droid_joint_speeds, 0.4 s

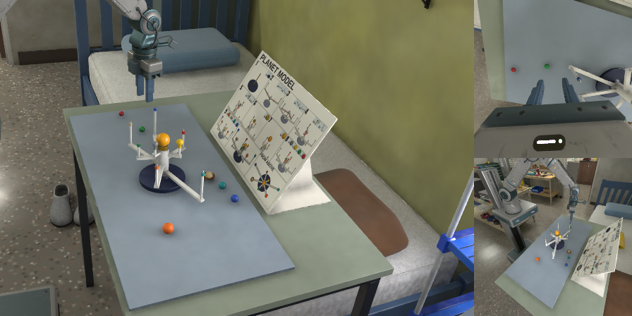R joints -22 41 3 94 -3 45 4, 561 228 145, -1 0 -100, 39 -92 0, 36. Torso joints 583. Base. Camera 326 -1138 865, 31 77 -56, 95 -31 9

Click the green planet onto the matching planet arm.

[-0.08, 0.31, -0.02, -0.04, -0.02, -0.27, 0.08, 0.67, 0.000, 0.000, 0.000, 0.000]
